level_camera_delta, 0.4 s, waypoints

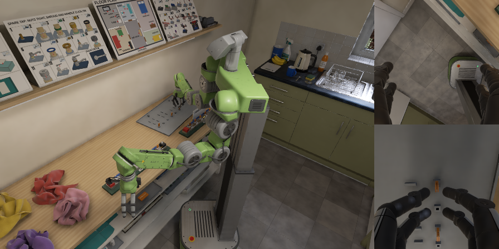R -15 1141 1783, 0 100 0, 86 0 -51, 18, tips 18 -17 146, 18 17 146, -18 17 147, -18 -17 146. L -196 922 664, 0 100 0, -4 0 100, 126, tips 18 74 147, 18 -74 147, -18 -74 147, -18 74 147. Base. Camera 2068, 3 60 80, 100 -5 0

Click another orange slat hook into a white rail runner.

R499524499500501500501i500500500m500500500r500500500 L500500500500500500500 B500500500
